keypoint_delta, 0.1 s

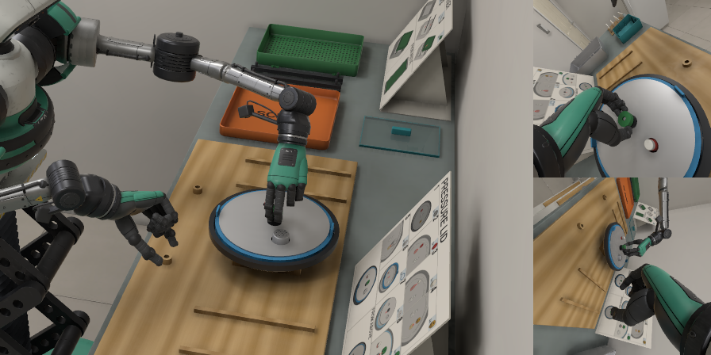R -117 932 1191, 60 76 -23, 37 -1 93, 24, tips 15 20 124, 15 74 126, 6 43 74, -10 40 66, -21 40 59. L 82 1034 1466, 0 100 0, 16 0 99, 27, tips 15 -26 124, 24 -69 125, 6 -67 125, -10 -43 56, -22 -42 51. Base. Camera 1149, 3 55 84, 100 -6 0

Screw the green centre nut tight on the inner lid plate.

R500500500498499496501499504t500500500i500500500m500501500r500500499l500500499 L500499501482501504516501496t500502500i500498500m500497500r500500500l500500500 B500500500
